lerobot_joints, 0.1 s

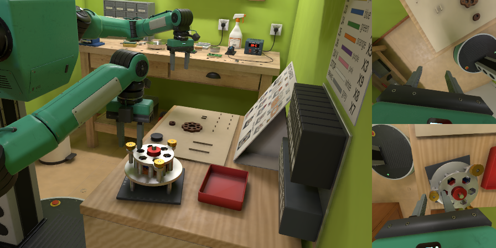R joints 57 43 -54 120 -106 112 152, 490 -200 119, 0 -1 -100, 100 8 0, 38. L joints 53 75 -41 117 88 -106 -7, 470 429 184, 0 0 -100, -70 -71 0, 60. Torso joints 593. Camera 766 -878 503, -17 90 -41, 98 21 6
{"right_j1.pos": 57.4, "right_j2.pos": 42.8, "right_j3.pos": -54.5, "right_j4.pos": 120.2, "right_j5.pos": -106.0, "right_j6.pos": 111.9, "right_j7.pos": 152.4, "right_grip.pos": 35, "left_j1.pos": 53.3, "left_j2.pos": 74.6, "left_j3.pos": -41.2, "left_j4.pos": 117.1, "left_j5.pos": 87.6, "left_j6.pos": -105.8, "left_j7.pos": -6.7, "left_grip.pos": 55, "t1.pos": 593.0}

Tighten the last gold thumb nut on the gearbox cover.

{"right_j1.pos": 57.4, "right_j2.pos": 42.8, "right_j3.pos": -54.5, "right_j4.pos": 120.2, "right_j5.pos": -106.0, "right_j6.pos": 111.9, "right_j7.pos": 152.4, "right_grip.pos": 33, "left_j1.pos": 53.3, "left_j2.pos": 74.6, "left_j3.pos": -41.2, "left_j4.pos": 117.1, "left_j5.pos": 87.6, "left_j6.pos": -105.8, "left_j7.pos": -6.7, "left_grip.pos": 55, "t1.pos": 593.0}
